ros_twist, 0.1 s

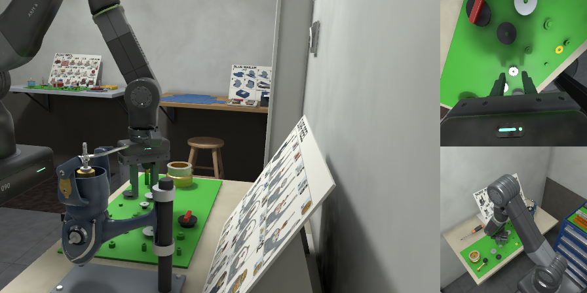R 462 22 49, 0 0 -100, -76 -65 0, 35. Base. Camera 747 -768 373, -13 96 -25, 99 15 5

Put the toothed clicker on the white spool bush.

twist: {linear: {x: 0.004, y: 0.006, z: -0.055}, angular: {x: 0.00, y: 0.00, z: 0.00}}
gripper: {position: 0.035}
cmd_vel: {linear: {x: 0.000, y: 0.000}, angular: {z: 0.00}}
